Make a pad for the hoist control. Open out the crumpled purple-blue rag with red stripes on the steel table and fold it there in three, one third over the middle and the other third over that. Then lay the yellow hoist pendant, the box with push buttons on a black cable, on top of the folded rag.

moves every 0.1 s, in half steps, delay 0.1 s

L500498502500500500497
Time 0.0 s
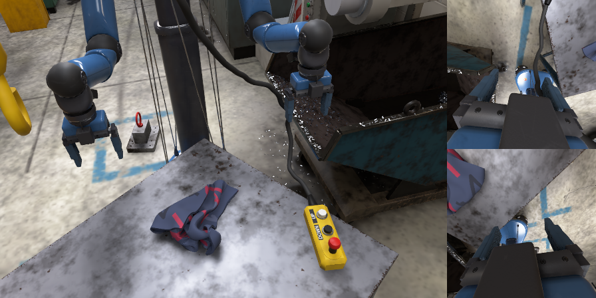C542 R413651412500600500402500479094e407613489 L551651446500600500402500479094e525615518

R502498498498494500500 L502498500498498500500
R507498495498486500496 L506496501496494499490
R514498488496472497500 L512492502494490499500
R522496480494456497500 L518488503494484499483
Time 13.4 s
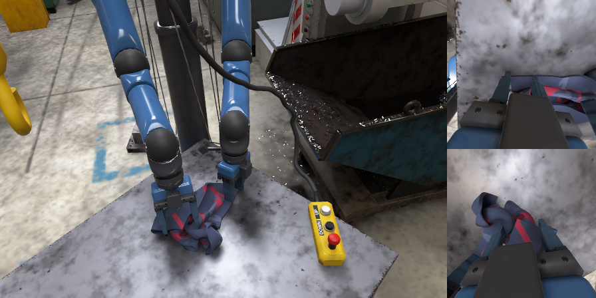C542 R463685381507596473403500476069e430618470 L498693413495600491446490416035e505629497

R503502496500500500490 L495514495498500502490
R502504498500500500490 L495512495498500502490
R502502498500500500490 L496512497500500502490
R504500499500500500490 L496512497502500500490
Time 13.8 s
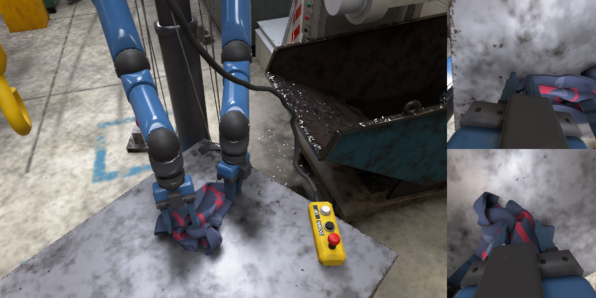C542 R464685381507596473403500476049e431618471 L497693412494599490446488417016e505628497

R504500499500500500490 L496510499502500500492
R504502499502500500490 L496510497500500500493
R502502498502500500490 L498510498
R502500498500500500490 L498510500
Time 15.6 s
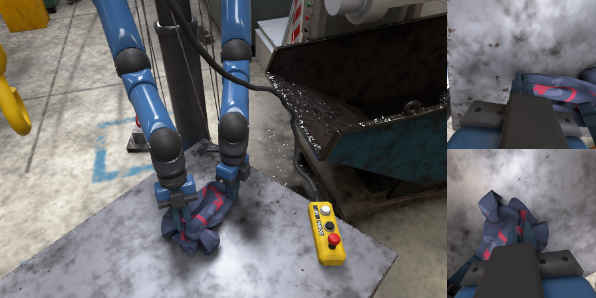C542 R465685381507596473403500475019e431617470 L496693410493599490446488417004e505627496

hold
hold
R500500500
R500492500
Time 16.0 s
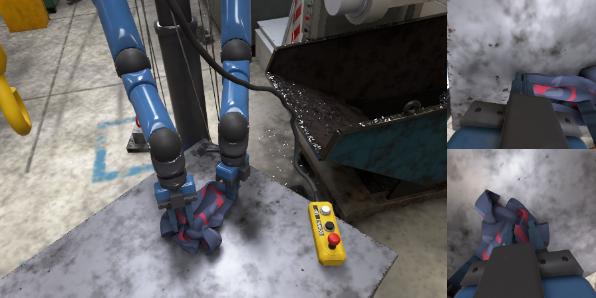C542 R465685381507596473403500475030e431617470 L496693410493599490446488417004e505627496

R498486498
R498486498
R498488500
hold
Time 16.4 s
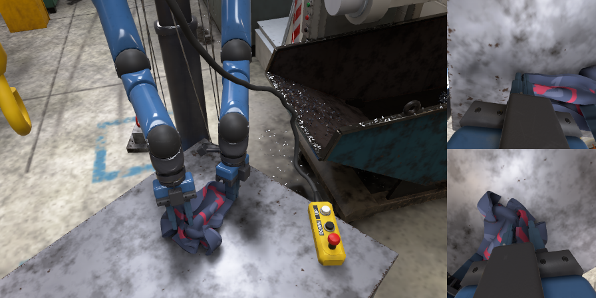C542 R464682381507596473403500475030e431618471 L496693410493599490446488417004e505627496

R500498498
hold
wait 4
R500502498
hold
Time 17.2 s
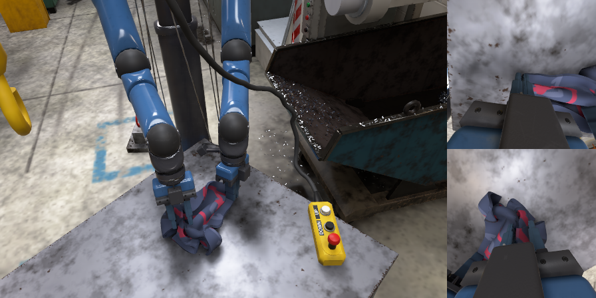C542 R464682381507596473403500475030e431618471 L496693410493599490446488417004e505627496

hold
R500500498
hold
R500500498500500500490
R502498498500500500490
R504496499500500500490
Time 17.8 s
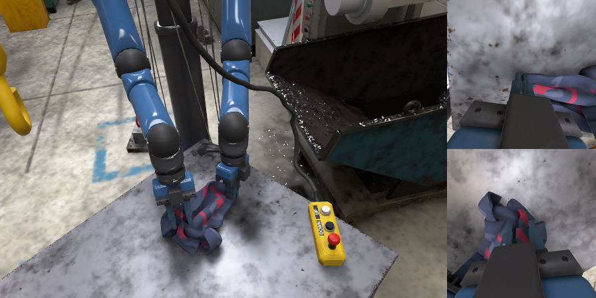C542 R464682381507596473403500475030e431618471 L496693410493599490446488417004e505627496

R506498501
R504500501500500500490
R502502498500500500490
R500502498500500500490
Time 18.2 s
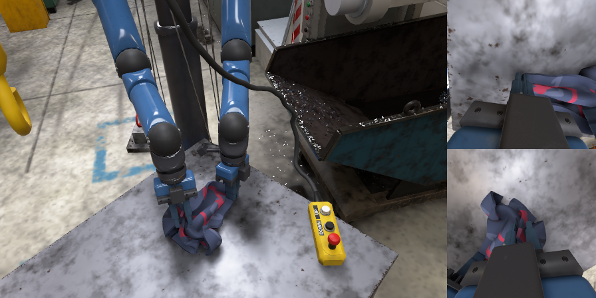C542 R465681381507596473403500475020e431618471 L496693410493599490446488417004e505627496

hold
R500500500502500500493
R500500498502500500493
R500500498500500500494
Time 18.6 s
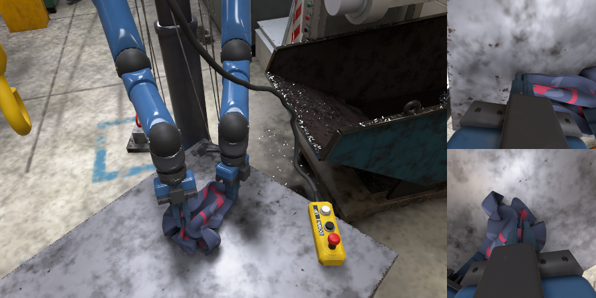C542 R465681381507596473403500475012e431617470 L496693410493599490446488417004e505627496

R500500498500500500494
R500502500500500500494
hold
hold
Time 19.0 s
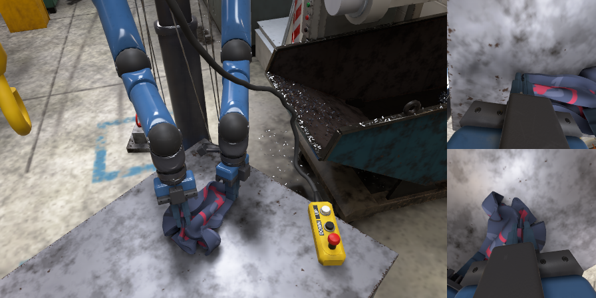C542 R465681381507596473403500475012e431617471 L496693410493599490446488417004e505627496

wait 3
R500500498 L499510504
R500492500500502500500 L495506507500500498500
R495482503 L489500514498498498500
R490470510500502500500 L482488523499496496500
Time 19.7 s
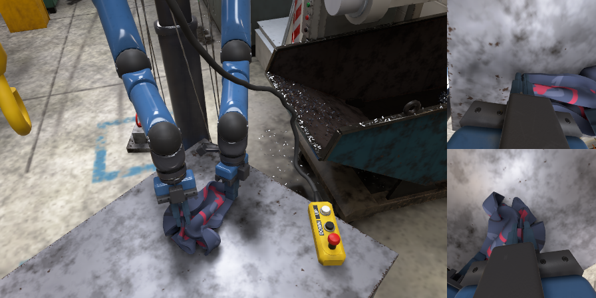C542 R465679381506596473403500476012e431619471 L495692412494599489447488416004e504629498

R485458517500504500500 L474476530497494495500
R477450524502508498500 L469464537494490497500
R472448531502510498500 L467456545494488499500
R464446540502512498500 L464450550496484501500
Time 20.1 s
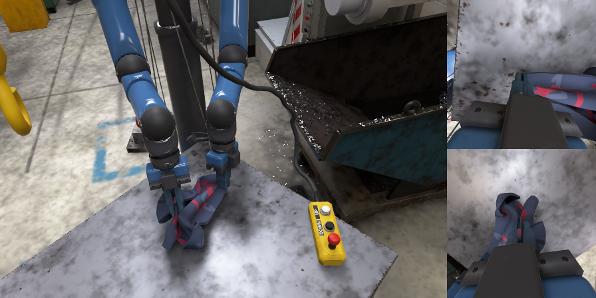C542 R460669386506596473402501481012e428625476 L489685419497599485452486413004e501637507

R459446545504514499500 L462448554495482503500
R459448547507514497500 L464444552495482503500
R459448545507514497500 L466440551495480505500
R458448541505516497500 L468432543495480505500
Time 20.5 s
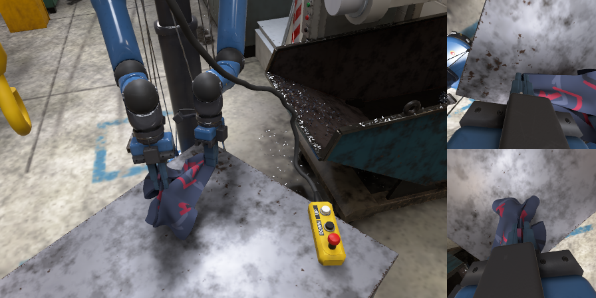C542 R451657397505597475401503490012e424631481 L481673431497598480465480408004e498643516

R461450537501516496500 L473428536493480505500
R463452534493514495500 L476426530486480508500
R466456530483512491500 L479430525480482511500
R473466524483510491500 L485446517484488509500
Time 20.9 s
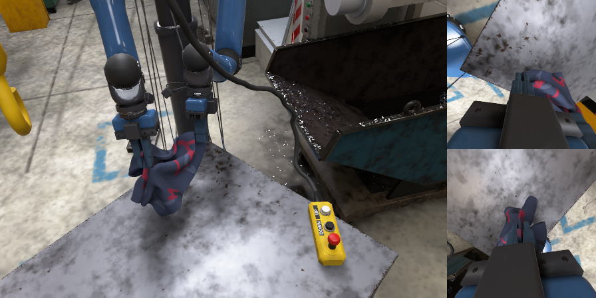C542 R443647404508595469400508500011e420636485 L476657437495595469480469407004e496645520

R483478515489508494500 L492464513489492506500
R493490505 L495482505
R498498500
hold
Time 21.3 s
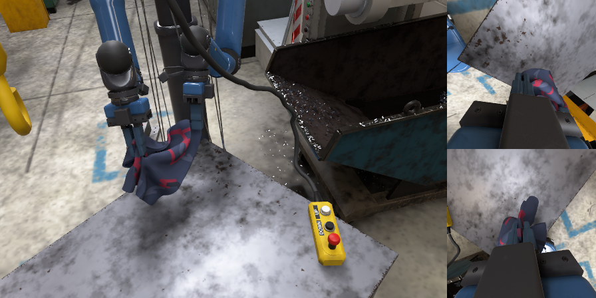C542 R441644406509593464401511503011e418638488 L474652439494593465484464408004e496645521

hold
hold
hold
hold
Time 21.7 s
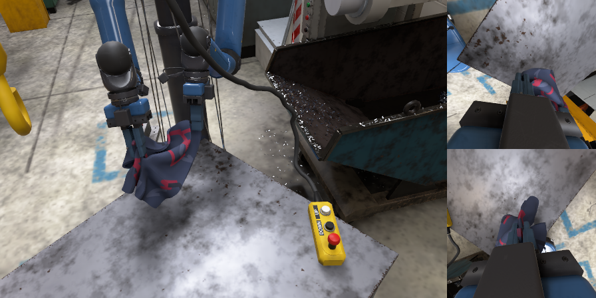C542 R441644406509593464401511503011e418638488 L474652439494593465484464408004e496645521

hold
hold
hold
hold
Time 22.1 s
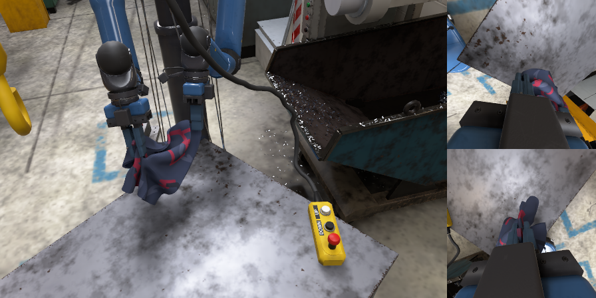C542 R441644406509593464401511503011e418638488 L474652439494593465484464408004e496645521

hold
hold
hold
hold
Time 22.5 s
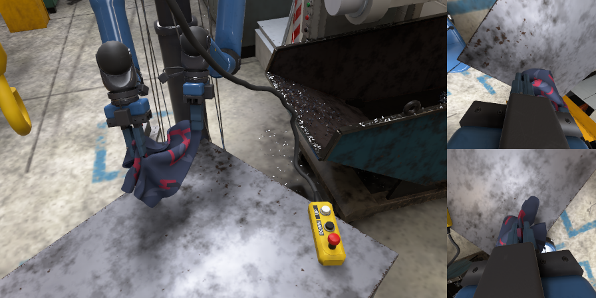C542 R441644406509593464401511503011e418638488 L474652439494593465484464408004e496645521

hold
hold
hold
R500498502498502500500
